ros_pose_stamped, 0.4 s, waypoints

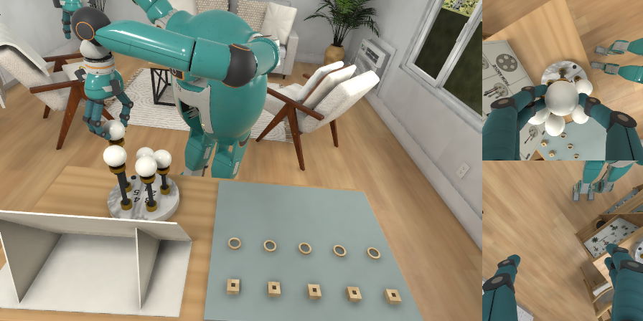R 353 -305 326, 0 0 -100, 0 100 0, 126, tips 0 -75 146, 12 74 147, -12 74 147. L 526 132 248, 0 -1 -100, -99 -14 0, 43, tips 0 30 145, 12 -30 146, -12 -30 146. Base. Camera 833 721 646, -66 -43 -62, -60 79 10
right_pose: {position: {x: 0.3529, y: -0.3047, z: 0.3256}, orientation: {x: 0.001, y: 1.000, z: 0.001, w: 0.001}}
right_gripper: {position: 0.1261}
right_thumb: {thumb_x: 0.0000, thumb_y: -0.0749, thumb_z: 0.1456}
right_index: {index_x: 0.0115, index_y: 0.0737, index_z: 0.1467}
right_middle: {middle_x: -0.0115, middle_y: 0.0737, middle_z: 0.1467}
left_pose: {position: {x: 0.5260, y: 0.1319, z: 0.2482}, orientation: {x: 0.755, y: -0.656, z: 0.003, w: 0.003}}
left_gripper: {position: 0.0433}
left_thumb: {thumb_x: 0.0000, thumb_y: 0.0305, thumb_z: 0.1452}
left_index: {index_x: 0.0115, index_y: -0.0297, index_z: 0.1464}
left_middle: {middle_x: -0.0115, middle_y: -0.0301, middle_z: 0.1464}
base: {forward: 0.0000, left: 0.0000, turn_left: 0.000}

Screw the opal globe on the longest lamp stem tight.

right_pose: {position: {x: 0.3528, y: -0.3043, z: 0.3244}, orientation: {x: 0.001, y: 1.000, z: 0.001, w: 0.001}}
left_pose: {position: {x: 0.5254, y: 0.1316, z: 0.2488}, orientation: {x: 0.465, y: -0.885, z: 0.004, w: 0.002}}
left_gripper: {position: 0.0286}
left_thumb: {thumb_x: 0.0000, thumb_y: 0.0097, thumb_z: 0.1392}
left_index: {index_x: 0.0115, index_y: -0.0132, index_z: 0.1424}
left_middle: {middle_x: -0.0115, middle_y: -0.0134, middle_z: 0.1424}
base: {forward: 0.0000, left: 0.0003, turn_left: 0.000}
